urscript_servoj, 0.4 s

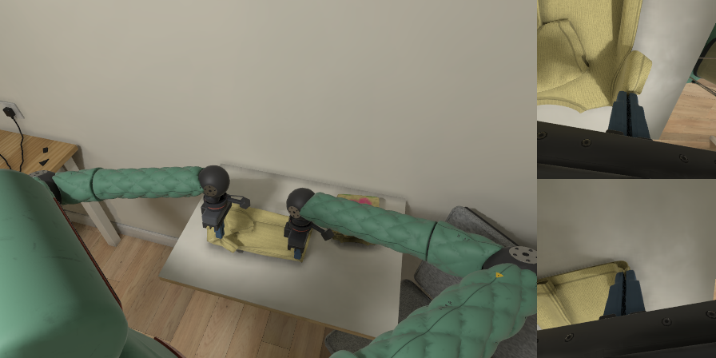R joints 80 40 -104 115 82 -78 -20, 615 -103 44, -15 -1 -99, -98 -10 15, 2. L joints 57 46 -73 124 75 -97 -10, 569 138 91, -14 -1 -99, -98 -10 14, 3. Torso joints 705. Base. Camera 47 -284 1017, 62 29 -73, 38 -92 -4
servoj([1.4040, 0.6970, -1.8148, 2.0035, 1.4376, -1.3543, -0.3500]) # right
rq_move(250) # right
servoj([0.9912, 0.8031, -1.2702, 2.1599, 1.3050, -1.7013, -0.1796]) # left
rq_move(249) # left
set_torso([0.705])
set_base([0.000, 0.000, 0.0000])

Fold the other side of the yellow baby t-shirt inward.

servoj([1.4077, 0.6823, -1.8053, 1.9644, 1.4933, -1.3807, -0.3831]) # right
rq_move(252) # right
servoj([1.0143, 0.7807, -1.2522, 2.0750, 1.3655, -1.7229, -0.2367]) # left
rq_move(245) # left
set_base([0.000, 0.000, 0.0003])
